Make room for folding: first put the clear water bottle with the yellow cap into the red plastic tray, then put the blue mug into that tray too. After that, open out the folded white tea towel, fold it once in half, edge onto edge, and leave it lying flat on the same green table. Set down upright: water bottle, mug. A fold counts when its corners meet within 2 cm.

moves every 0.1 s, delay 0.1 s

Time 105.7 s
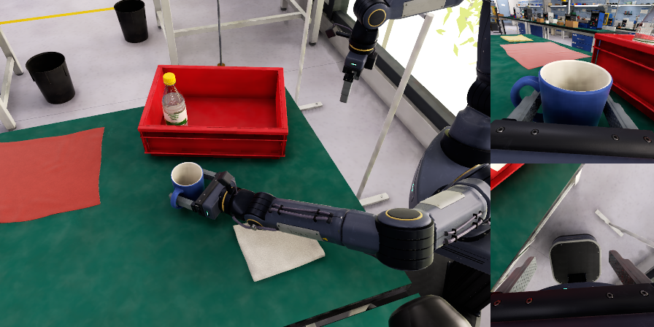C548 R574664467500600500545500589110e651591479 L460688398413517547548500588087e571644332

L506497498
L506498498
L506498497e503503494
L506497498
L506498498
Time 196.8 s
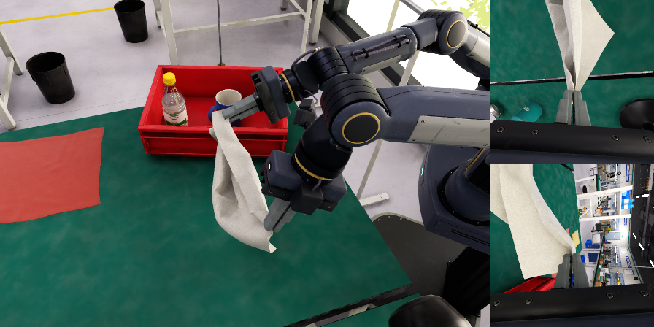C548 R487628395410531471470405493002e610610448 L509626328462592488593538498002e609580337

R497495500501499504500 L498496499498502501500
R499497501 L500497501
L501498501
hold
hold
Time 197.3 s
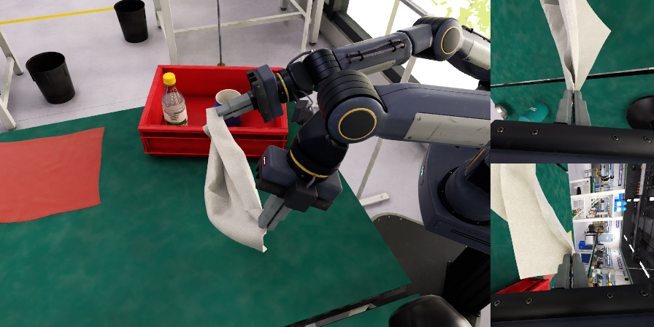C548 R485627395409527470474404492002e609612448 L507625327461591487592539495002e608581337

L502499500
L502499500500501500500
R503499500
hold
hold
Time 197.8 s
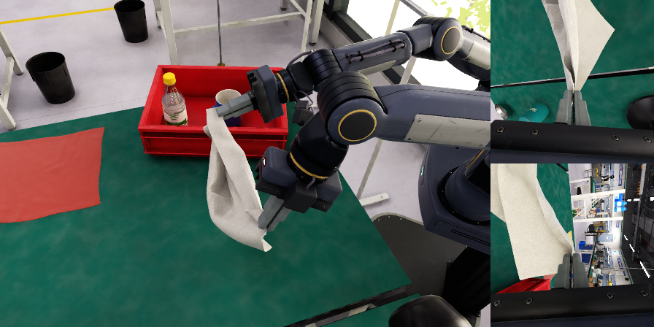C548 R485627395409527470474404492002e610611448 L507625327461591488592539494002e608581337

hold
hold
hold
hold
hold
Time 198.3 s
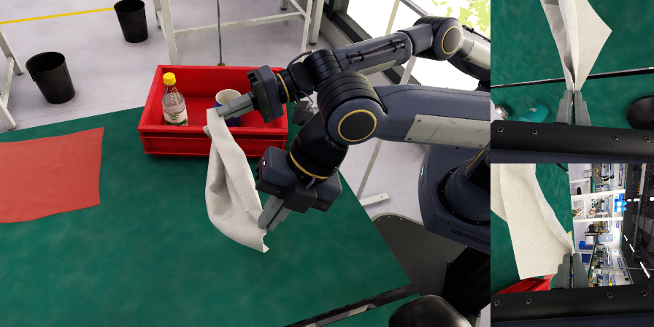C548 R485627395409527470474404492002e610611448 L507625327461591488592539494002e608581337

hold
hold
hold
hold
R502499500500500500509
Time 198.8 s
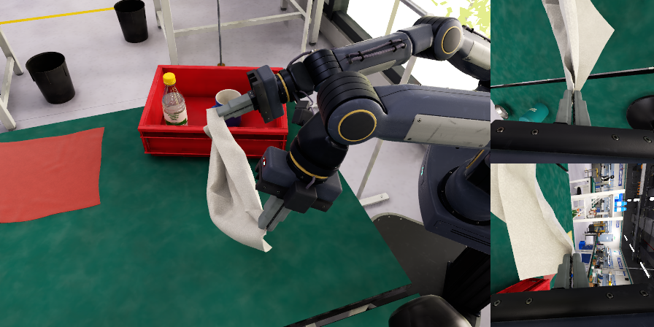C548 R485627395409527470474404492002e610611448 L507625327461591488592539494002e608581337

hold
hold
hold
hold
R502499501500500500509
